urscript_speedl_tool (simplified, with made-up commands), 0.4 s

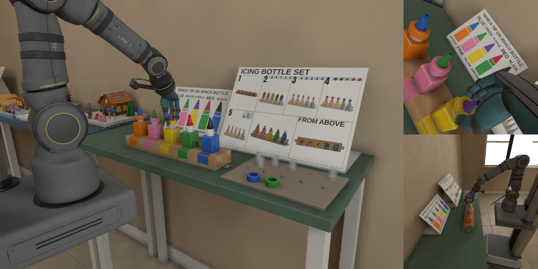R -108 214 925, -1 100 -1, 37 1 93, 26, tips 12 20 104, 20 58 105, 6 58 105. Base. Camera 329, -1 28 96, 100 4 0

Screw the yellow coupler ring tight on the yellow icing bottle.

speedl(in_tool([0.001, 0.002, -0.002, 0.00, 0.00, 1.26]), a=5)
rq_move(220)
set_thumb([0.003, -0.002, 0.000])
set_index([0.000, 0.000, 0.000])
set_middle([0.000, 0.000, 0.000])
set_base([0.000, 0.000, 0.000])
